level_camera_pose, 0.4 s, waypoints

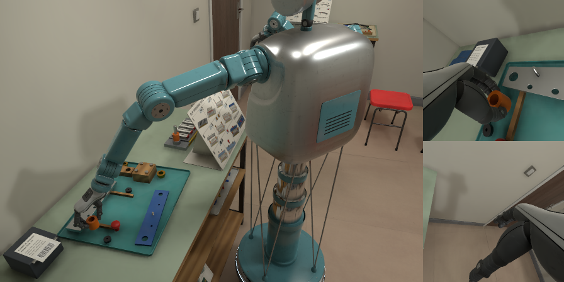R 220 567 1585, 0 100 0, -50 0 87, 96, tips 15 -12 123, 21 106 124, 4 106 125. L -441 837 753, 0 100 0, 77 0 64, 29, tips 15 -24 124, 23 -68 125, 6 -69 126. Base. Camera 898, -2 57 82, 100 3 0
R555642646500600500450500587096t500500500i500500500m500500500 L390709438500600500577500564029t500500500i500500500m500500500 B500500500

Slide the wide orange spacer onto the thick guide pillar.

L399704458500600500592500538014t501489498i499505499m500506498
